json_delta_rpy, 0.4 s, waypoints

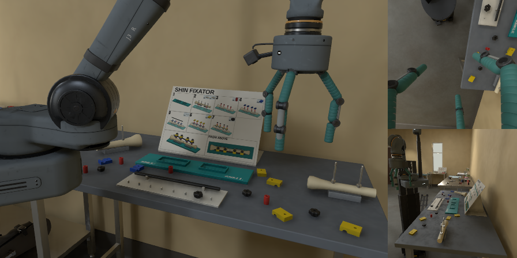R 531 -260 1105, 0 0 -100, 0 100 0, 128. Base. Camera 109 -679 1273, 43 87 -26, 90 -44 2

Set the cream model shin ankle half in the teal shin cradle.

{"arm": {"position": {"x": 21.4, "y": 9.8, "z": -5.5}, "grip": 0.69}, "base": {"forward": 0.3, "left": 0.0, "turn_left": 0.0}}
